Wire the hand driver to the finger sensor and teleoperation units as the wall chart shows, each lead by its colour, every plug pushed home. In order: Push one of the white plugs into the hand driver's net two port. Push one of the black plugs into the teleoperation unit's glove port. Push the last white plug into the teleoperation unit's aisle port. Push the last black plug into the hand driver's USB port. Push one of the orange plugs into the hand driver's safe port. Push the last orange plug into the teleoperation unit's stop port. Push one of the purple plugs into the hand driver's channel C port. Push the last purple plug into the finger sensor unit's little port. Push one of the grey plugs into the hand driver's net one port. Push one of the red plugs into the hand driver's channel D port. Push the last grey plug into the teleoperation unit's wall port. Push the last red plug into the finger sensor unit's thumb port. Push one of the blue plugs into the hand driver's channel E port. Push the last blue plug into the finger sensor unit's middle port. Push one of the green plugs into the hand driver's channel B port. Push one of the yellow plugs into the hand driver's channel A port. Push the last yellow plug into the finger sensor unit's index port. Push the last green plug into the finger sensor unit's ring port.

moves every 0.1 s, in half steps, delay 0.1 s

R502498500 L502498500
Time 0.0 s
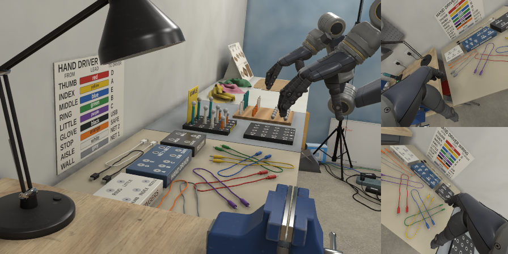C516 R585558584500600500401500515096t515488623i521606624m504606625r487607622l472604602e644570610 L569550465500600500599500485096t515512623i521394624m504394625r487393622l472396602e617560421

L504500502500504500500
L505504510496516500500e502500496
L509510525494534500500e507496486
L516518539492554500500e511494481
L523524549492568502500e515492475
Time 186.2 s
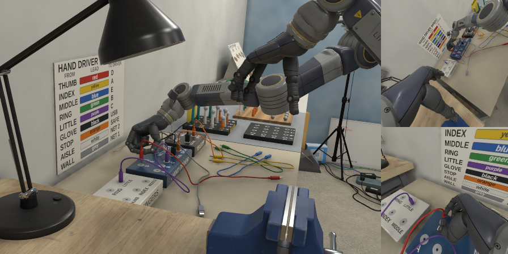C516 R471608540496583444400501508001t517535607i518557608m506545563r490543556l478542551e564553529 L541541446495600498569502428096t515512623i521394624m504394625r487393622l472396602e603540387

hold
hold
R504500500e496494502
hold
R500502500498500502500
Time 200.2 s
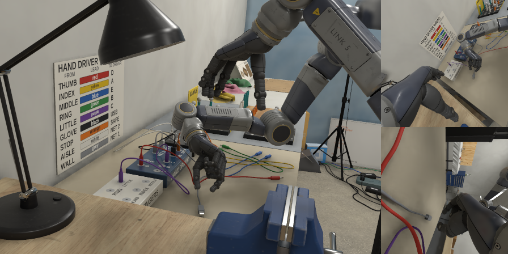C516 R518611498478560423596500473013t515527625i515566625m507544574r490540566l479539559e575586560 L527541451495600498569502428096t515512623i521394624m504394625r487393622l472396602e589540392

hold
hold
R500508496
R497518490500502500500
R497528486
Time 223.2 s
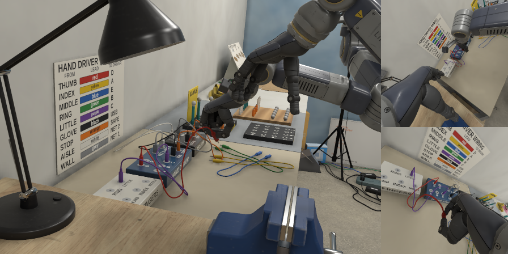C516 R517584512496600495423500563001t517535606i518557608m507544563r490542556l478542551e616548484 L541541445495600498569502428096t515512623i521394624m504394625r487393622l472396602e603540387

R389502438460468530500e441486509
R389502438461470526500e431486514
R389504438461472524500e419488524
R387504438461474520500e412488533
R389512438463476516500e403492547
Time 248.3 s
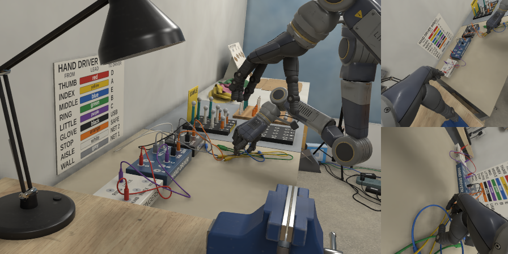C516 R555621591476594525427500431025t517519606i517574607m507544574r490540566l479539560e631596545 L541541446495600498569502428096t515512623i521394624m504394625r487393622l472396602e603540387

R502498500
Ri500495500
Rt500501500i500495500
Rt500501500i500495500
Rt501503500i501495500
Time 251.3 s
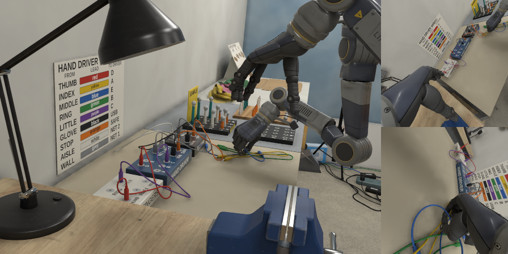C516 R555621592477594525427500432000t517541607i519551608m507544571r490540563l479539557e631596546 L541541446495600498569502428096t515512623i521394624m504394625r487393622l472396602e603539387

R502482504m500500497r500500497l500500498
R502464508500496500500m500500497r500500497l500500498
R504438508500482500500m500500497r500500497l500500498
R506422508500468502500m500500497l500501498e483500585
R507420510502456502500m500500497r500501497l500501498e477492597
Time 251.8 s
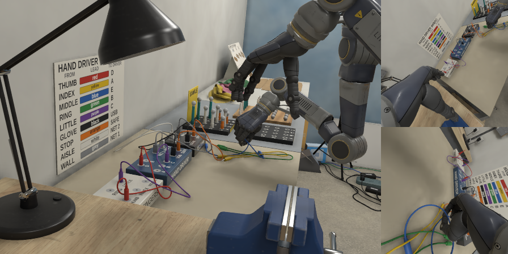C516 R555608593473594523436500423000t517541607i519551608m507544566r490540559l479540554e629596558 L541541446495600498569502428096t515512623i521394624m504394625r487393622l472396602e603540387

R506422508502448504500m500500497l500501498e476484605
R505424510500448504500
R505422510500448504500m500501498r499501499l500501499e482462613
R505418510500448504500l500501499e501444626
R508416508500456504500r499501499e511432623
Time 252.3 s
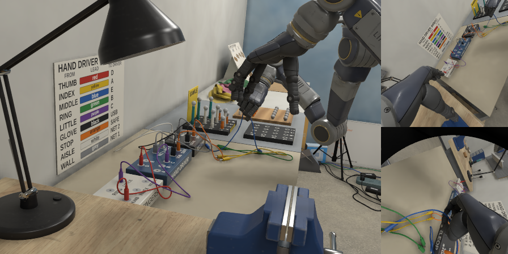C516 R556586595462592508481500402000t517541607i519551608m507545563r490541557l478541551e625587589 L541541446495600498569502428096t515512623i521394624m504394625r487393622l472396602e603540387

R506416504500476506500r500502499e505440590
R502414500500490508500e495452562
R502412498501494512500e499448556
R502412498501494514500e507442556
R502414500499494514500e511438555
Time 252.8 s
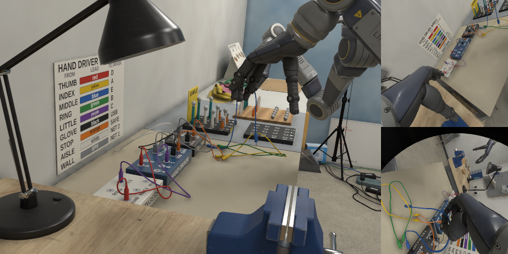C516 R556562596453588503495501400000t517541607i519551608m507545563r490543556l478542551e626571609 L541541446495600498569502428096t515512623i521394624m504394625r487393622l472396602e603540387

R502414500499494514500e502444544
R504414500499494514500e488450535
R502414498499494514500e482450531
R502414498499494514500
R502414500499494514500
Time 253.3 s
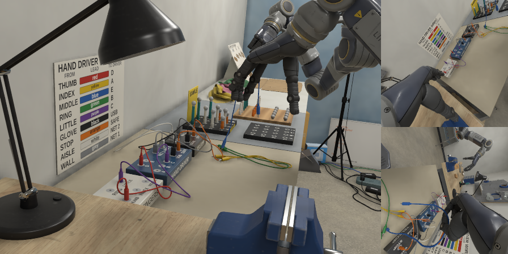C516 R556538595442582500501500400000t517541607i519551608m507545563r490543556l478542551e624556619 L541541446495600498569502428096t515512623i521394624m504394625r487393622l472396602e603540387

R502414500499494512500
R502420498499496510500e497438526
R502440498500498508500e515444521
R504462500500498504500e509464513
R504482500
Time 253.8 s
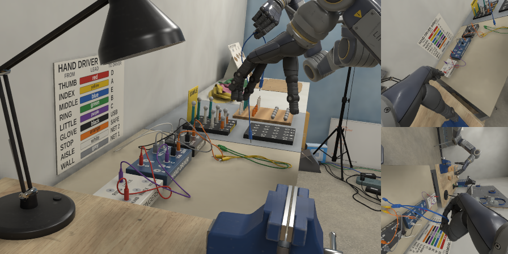C516 R555520595436577497504500400000t517541607i519551608m507545563r490543556l478542551e623543625 L541541446495600498569502428096t515512623i521394624m504394625r487393622l472396602e603539387

R500496500500500502500
hold
hold
R504498498
hold
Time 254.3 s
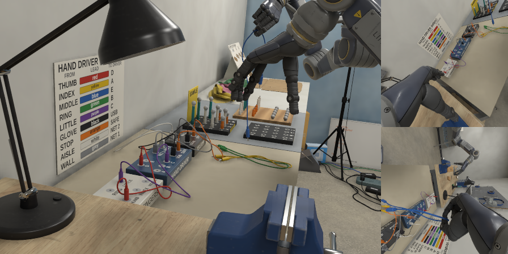C516 R555519596436577497505500400000t517541607i519551608m507545563r490543556l478542551e623542625 L541541446495600498569502428096t515512623i521394624m504394625r487393622l472396602e603540387

R506498498
R506498496
hold
R502498498
hold
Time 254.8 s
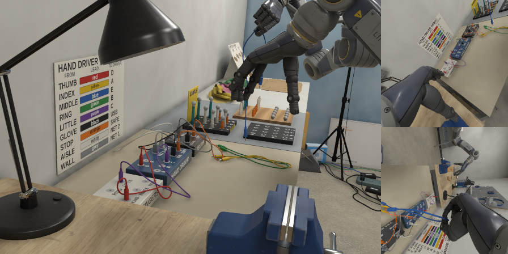C516 R556519595436577497505500400000t517541607i519551608m507545563r490543556l478542551e623542625 L541541446495600498569502428096t515512623i521394624m504394625r487393622l472396602e603540387

hold
hold
hold
hold
hold
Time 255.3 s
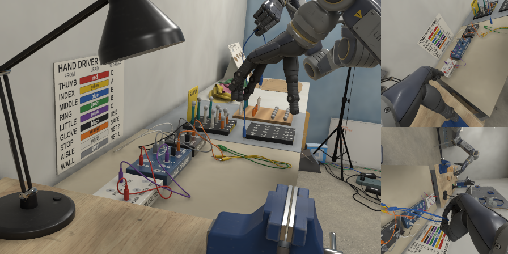C516 R556519595436577497505500400000t517541607i519551608m507545563r490543556l478542551e623542625 L541541446495600498569502428096t515512623i521394624m504394625r487393622l472396602e603540387

hold
hold
hold
hold
hold
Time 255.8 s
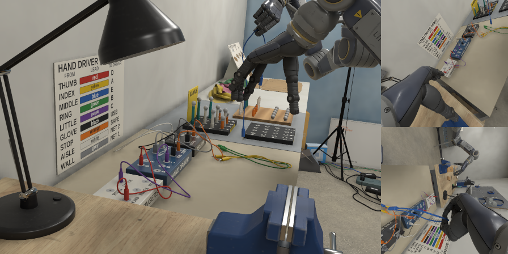C516 R556519595436577497505500400000t517541607i519551608m507545563r490543556l478542551e623542625 L541541446495600498569502428096t515512623i521394624m504394625r487393622l472396602e603540387

hold
hold
hold
hold
hold
hold
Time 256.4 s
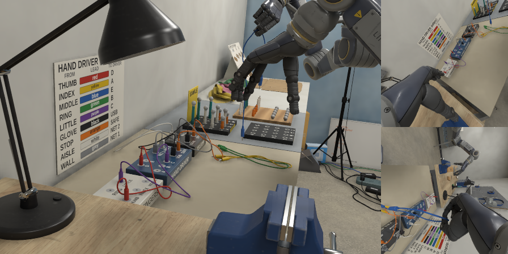C516 R556519595436577497505500400000t517541607i519551608m507545563r490543556l478542551e623542625 L541541446495600498569502428096t515512623i521394624m504394625r487393622l472396602e603540387

hold
hold
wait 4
R493502482
R482508459500500498500
R470516432500502496500
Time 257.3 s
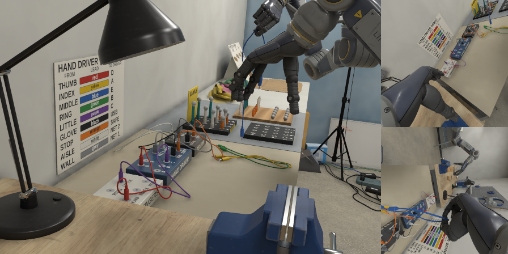C516 R554519592436577497505500400000t517541607i519551608m507545563r490543556l478542551e621542625 L541541446495600498569502428096t515512623i521394624m504394625r487393622l472396602e603540387

R459524410500504494500e464498496
R455532401500504494500e458498494
R459540402500502494500e454506490
R467552406500502494500e457516486
R473564410500504494500e461524482
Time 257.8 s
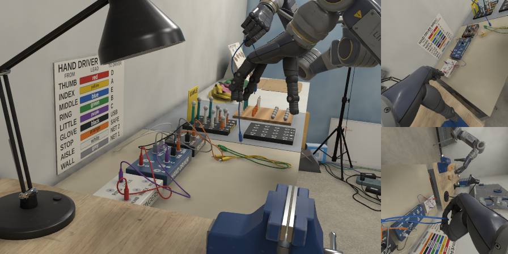C516 R544527570440580499502500400000t517541607i519551608m507545563r490543556l478542551e611542623 L541541446495600498569502428096t515512623i521394624m504394625r487393622l472396602e603539387

R478574417498504494500e471532480
R484580423498504494500
R488586427498504494500
R488586427500504494500
R486586425500504494500e473536473
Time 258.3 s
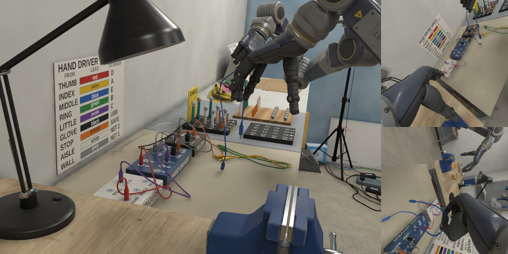C516 R537551546447585501498500400000t517541607i519551608m507545563r490543556l478542551e602553616 L541541446495600498569502428096t515512623i521394624m504394625r487393622l472396602e604539387

R486586425498504492500e474534471
R486586427498504492500
R486586429500504494500
R486588427500504494500
R486588427498504494500
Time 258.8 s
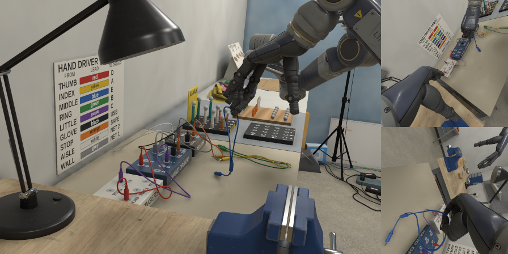C516 R534573527453588503494500400000t517541607i519551608m507545563r490543556l478542551e596561608 L541541446495600498569502428096t515512623i521394624m504394625r487393622l472396602e603539387

R486588427498502496500
R486588429500502496500e479530453
R486588429500504496500e479528451
R486588429e481530447
R488588429
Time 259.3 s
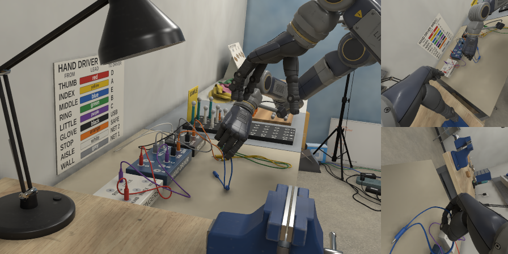C516 R529599505458591504491500400000t517541607i519551608m507545563r490543556l478542551e588572591 L541541446495600498569502428096t515512623i521394624m504394625r487393622l472396602e604540387

R488588429
R489580437
R491568447
R492548464
R495528480
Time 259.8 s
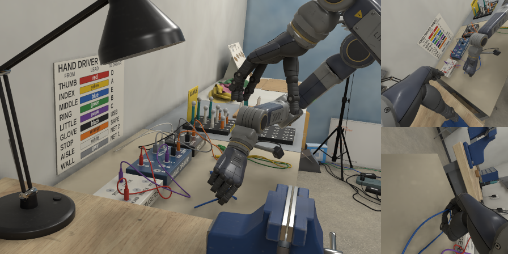C516 R526621487458591504491501400000t517541607i519551608m507545563r490543556l478542551e585577578 L541541446495600498569502428096t515512623i521394624m504394625r487393622l472396602e604539387

R498514492498500500500
hold
hold
hold
hold
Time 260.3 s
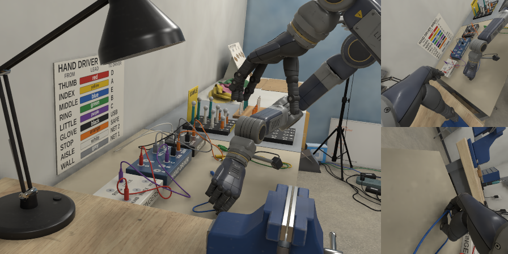C516 R525623485458591503491500400000t517541607i519551608m507545563r490543556l478542551e585578577 L541541446495600498569502428096t515512623i521394624m504394625r487393622l472396602e604540387

hold
R500500504
hold
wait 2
Rt502508496i502493496
Rt500497501i499505499m500500502r500498502l501499502
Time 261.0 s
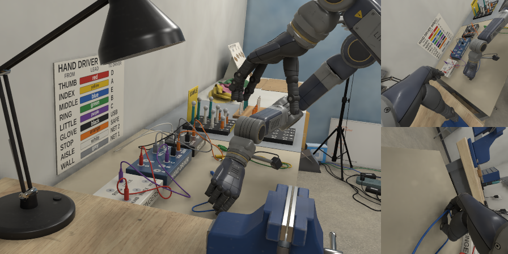C516 R525624486458591503491500400000t517541607i519551608m507545563r490543556l478542551e585578577 L541541446495600498569502428096t515512623i521394624m504394625r487393622l472396602e604540387

Rt498482502i497519501m499499509r500498507l501498505
Rt498475501i494527501m499500508l501498507
Rt498477501i496523501l500499506
Rt500488500i498512500m500500505r500500502
Rt500495500r500500502l500500502
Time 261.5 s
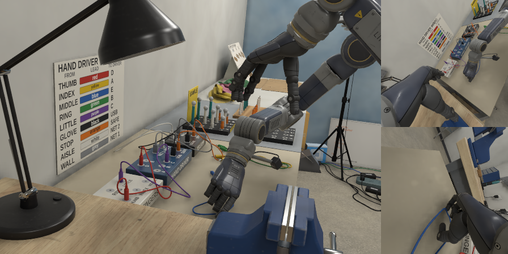C516 R525623486458591503491500400029t515517609i516577609m506545571r490541563l479539558e585578577 L541541446495600498569502428096t515512623i521394624m504394625r487393622l472396602e604540387

Rm500499503r500500502
Rr500500502
hold
R502494502
R502482502
R500466502
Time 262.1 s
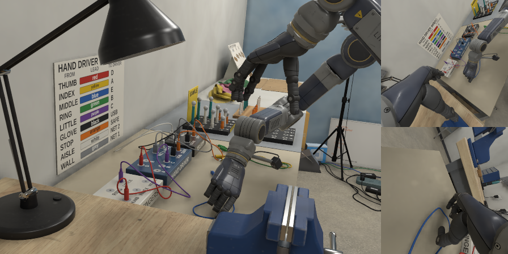C516 R525623486458591503491500400032t515515608i516579609m506544575r490541565l479539559e585578577 L541541446495600498569502428096t515512623i521394624m504394625r487393622l472396602e604540387

R502446502
R502434500e474474507
R502436500
R502446500
R502462502
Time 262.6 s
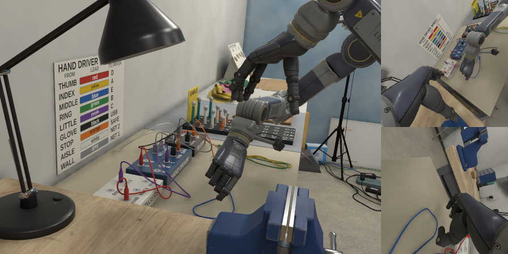C516 R525609486458591503491500400032t515515608i516579609m506544575r490541565l479539559e580573579 L541541446495600498569502428096t515512623i521394624m504394625r487393622l472396602e604539387

R502478502
R502490500
hold
hold
R503496522500504502500t501502498i500498498
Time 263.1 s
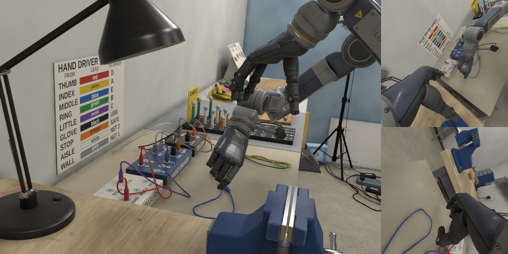C516 R525604486458591503491500400032t515515608i516579609m506544575r490541565l479539559e578571579 L541541446495600498569502428096t515512623i521394624m504394625r487393622l472396602e604539387

R506496546502510504500t502510498i501489499
R508500573503526512500t502511498i502489499
R511500589505540520500t501511499i501488500
R511500589507548522500t501507500i501495500
R510500583511552523500t500502501i500499500e576544494
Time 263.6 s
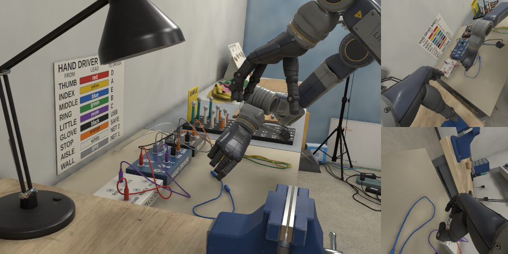C516 R526603503451585516469500405014t517526606i517567608m506544575r490541565l479539559e596581585 L541541446495600498569502428096t515512623i521394624m504394625r487393622l472396602e604540387

R508502579513552521500t499495500i500498499m500500499l500500499e563536485
R506502576515552521500t500497500i500498500m501500500l501500500
R506500576517552519500t500502499m501500500
R506502578519552517500t501504500m500500501l500500501
R506504582521552515500t500501500i500499500m499500500
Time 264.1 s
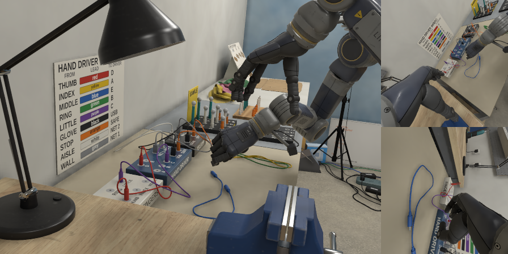C516 R527603524451573547431500428013t517526607i518564608m507543574r490541565l479539559e609588581 L541541446495600498569502428096t515512623i521394624m504394625r487393622l472396602e603540387

R503510584521550513500t500502499i500496499m499500499r500500499l500500499
R504528576519544511500t500502500i500500499m499500500r500499501l501500500
R505546564518536507500t500502499i500498499m500500499r500499500
R504544538512520503500t501501500i500502500m500500501r500500501
R503534514i500501501
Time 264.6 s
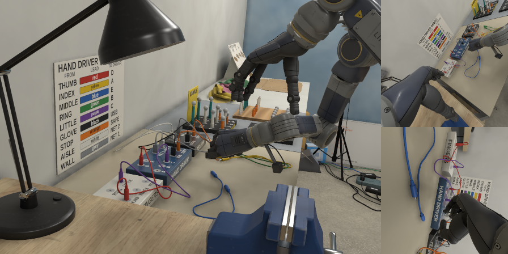C516 R529608546470558576407500463009t517530606i518563607m506543574r490540566l479539559e615591577 L541541446495600498569502428096t515512623i521394624m504394625r487393622l472396602e603540387

R502518502t500500501
R502506500500500500500
hold
hold
R500510506
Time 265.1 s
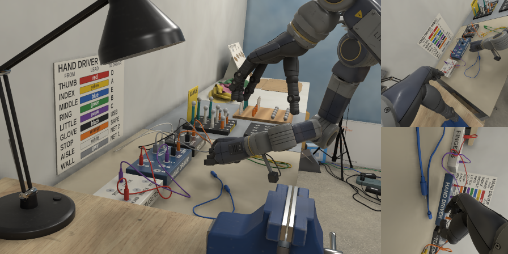C516 R529613547472556578406501466009t518530607i518564608m506543574r490540566l479539560e616591577 L541541446495600498569502428096t515512623i521394624m504394625r487393622l472396602e603540387

R499520512500502502500
R497528518
R497534518
R497536516
R497532514
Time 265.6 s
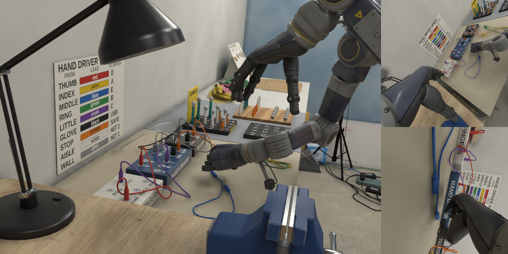C516 R528621551473556578406500467009t517530607i518564608m506543574r490540566l479539560e617591579 L541541446495600498569502428096t515512623i521394624m504394625r487393622l472396602e603540387

R497524510
R500514506
R502506502
hold
hold
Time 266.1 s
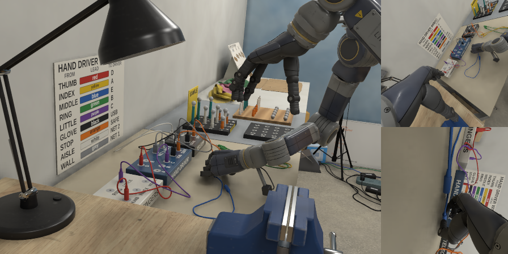C516 R527625552472556578406500467009t517530606i518564608m506543574r490540566l479539560e617590580 L541541446495600498569502428096t515512623i521394624m504394625r487393622l472396602e603540387

Rt501504500i500496500
Rt501505500i500495500
hold
Ri501494500
hold
Ri501494500
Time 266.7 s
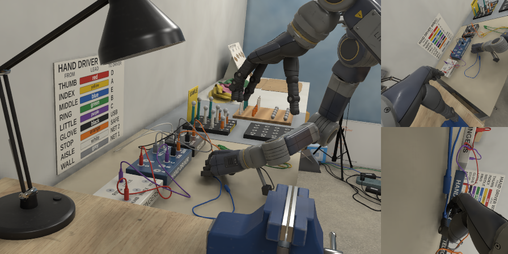C516 R527625552472556578406499467002t517535606i518560609m506543574r490540566l479539560e617590580 L541541446495600498569502428096t515512623i521394624m504394625r487393622l472396602e603540387

Rt500499499i500497498
R504502502t501503497i501494496m500500498r500500498l500500498
R502486502t501508495i502491494m500500497r500500497
R498462502496500500500t502509495i502491495m500500497l500500497
R492424502484502495500t500507497i501493497m500500497r500500497
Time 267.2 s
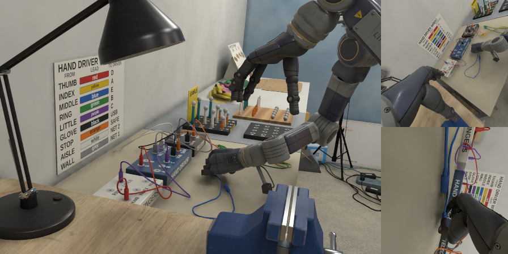C516 R527622552472556578406500467001t518535605i519557607m506543572r490540564l479539558e617590580 L541541446495600498569502428096t515512623i521394624m504394625r487393622l472396602e603540387

R488392503472506491500t500504499i500496499m500500497r500500497l501500497e476498493
R488382505459506486500m500500497r500500497e450488501
R484386507449508483500t500506497i501494497m500500497r500500497l500500498e427474516
R466396506443508485500t501505497i501495497m500500497r500500497l500500498e409460523
R446410505441508485500t501506497i501494497m500500497l500500498e405450523
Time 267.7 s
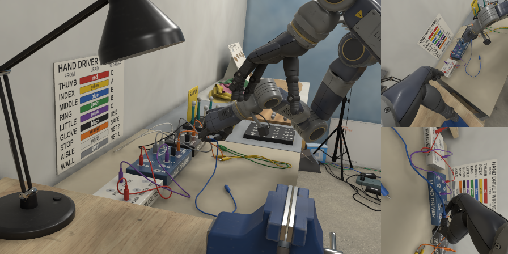C516 R522595552485583554404500472000t517535606i518557608m506543568r490540560l479539554e607588581 L541541446495600498569502428096t515512623i521394624m504394625r487393622l472396602e604539387

R426438504439508485500i501495497m500500497r500501497l500501498e417452518
R412466503439508485500i501494497
R404486505439508487500t500508496i501493496m500501498l500501499
R400496505439508489500t501509496i502492496r499501499l500501499
R396504506438510491500t501510495i502491495m500501499
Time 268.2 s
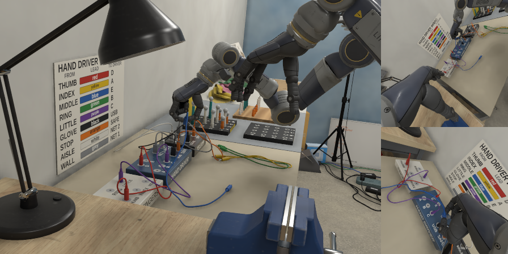C516 R497583551503600494402501480001t517535606i518557608m506544563r490541557l479541552e582573584 L541541446495600498569502428096t515512623i521394624m504394625r487393622l472396602e604540387

R396512506438510491500m500501499r499502499l500501499
R411542507442508493500t501511494i501489494
R431576508446508495500
R458594508462508496500
R484598507482506499500
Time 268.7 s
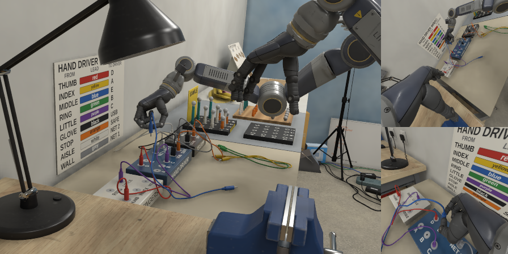C516 R475596549509584446401501485001t518535606i518557608m506545562r490543556l478542551e573566578 L541541446495600498569502428096t515512623i521394624m504394625r487393622l472396602e604540387

R500582506
R506556504
R504530502
Rt501508496i502492496
Rt500505498i501495498
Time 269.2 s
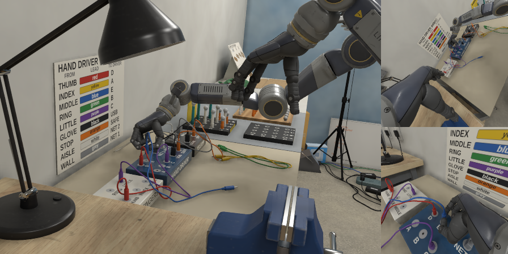C516 R474609550508583444401500486001t518535606i518557608m506545562r490543556l478542551e573568575 L541541446495600498569502428096t515512623i521394624m504394625r487393622l472396602e604540387

hold
hold
R504502500498500502500
R504504498498500504500
R504506498498500502500
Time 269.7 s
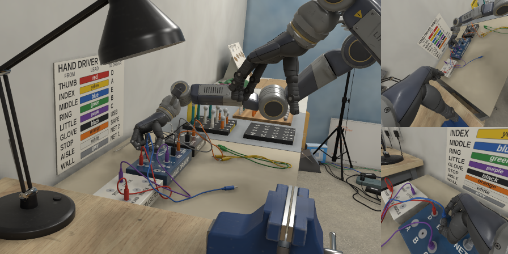C516 R474609550507583444401499487001t517535606i518557608m506545562r490543556l478542551e574569575 L541541446495600498569502428096t515512623i521394624m504394625r487393622l472396602e604540387

R502506500
R502506500
R502504500
R504506500
R504504500
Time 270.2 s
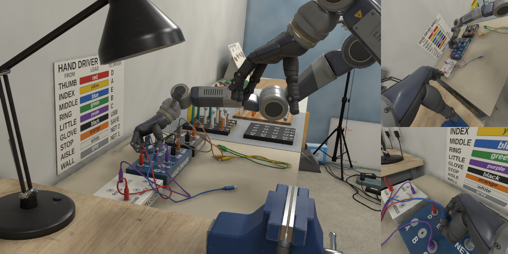C516 R474611549506582443401498486001t517535606i518557608m506545562r490543556l478542551e574569575 L541541446495600498569502428096t515512623i521394624m504394625r487393622l472396602e604540387

hold
Rt501506497i501494497
Rt501507496i501493496
Rt502508496i502492496
Rt502511494i502489494
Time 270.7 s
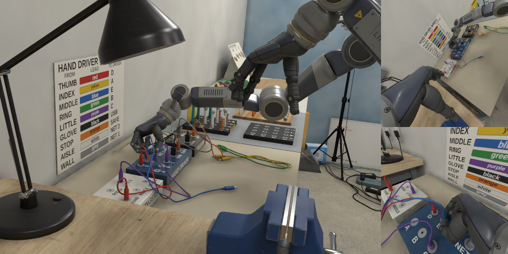C516 R474611549506582443401498487001t517535606i518557608m506545562r490543556l478542551e574569575 L541541446495600498569502428096t515512623i521394624m504394625r487393622l472396602e604540387

Rt502517490i503484490m500500501
R502502500t503519488i504482488
R504506500
R504510500
R506516500m500500499
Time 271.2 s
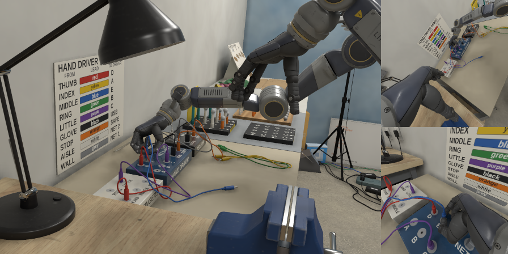C516 R474612550506582443401498487001t518535606i518557608m506545563r490543556l478542551e574569575 L541541446495600498569502428096t515512623i521394624m504394625r487393622l472396602e604540387

R506516498
R508520498
R508522500
R508526500500500498500
R508526498
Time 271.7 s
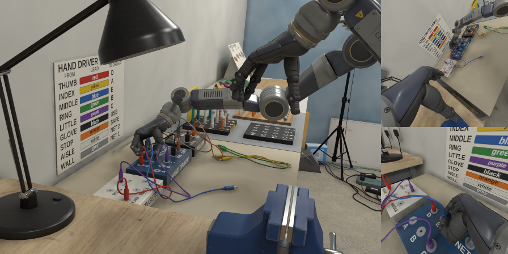C516 R474614550505582443401498487001t519535606i518557608m506545562r490543556l478542551e574569574 L541541446495600498569502428096t515512623i521394624m504394625r487393622l472396602e604540387

R508522498
hold
hold
R506512498t500519489
R504504498
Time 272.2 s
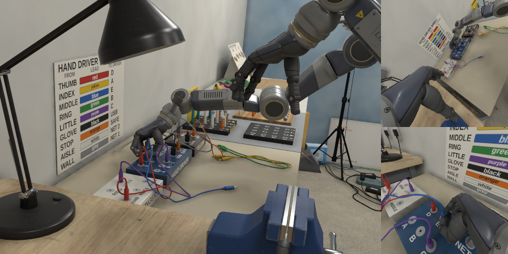C516 R474615550505582443401497487001t520535606i518557608m506545562r490543556l478542551e573569574 L541541446495600498569502428096t515512623i521394624m504394625r487393622l472396602e603540387

R502498498
R502496498
hold
hold
Rt499510495i502490495
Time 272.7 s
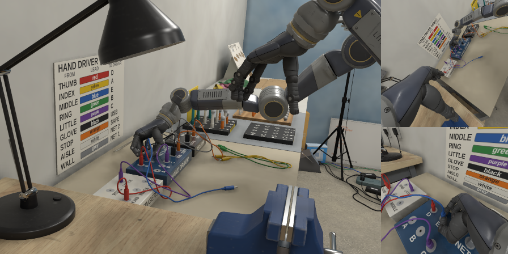C516 R474614550506582443401499487000t519536606i518557608m506545562r490543556l478542551e574569574 L541541446495600498569502428096t515512623i521394624m504394625r487393622l472396602e603540387

Rt500499500i500499500
R502482508t500498500i500501500
R503458520t501497500i500503500e499488520
R505420524506506500500t501495501i500505500
R511396519514512501500t499496500i499506499m500499505r500499502l500499501
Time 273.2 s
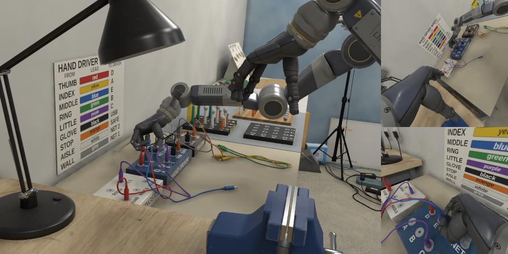C516 R474608553506582444401499488004t519533606i518559609m506545562r490543556l478542551e574568576 L541541446495600498569502428096t515512623i521394624m504394625r487393622l472396602e604539387

R526404499524520501500m500499506r500498506l501498505
R537426484530526500500t498499500m500500507r500499505l500498504
R548446471534530498500m500500506r500499503l501498504
R564468461540534494500m500500505r500498503l501499504
R574484456542538492500m500500502r500498504l501500504
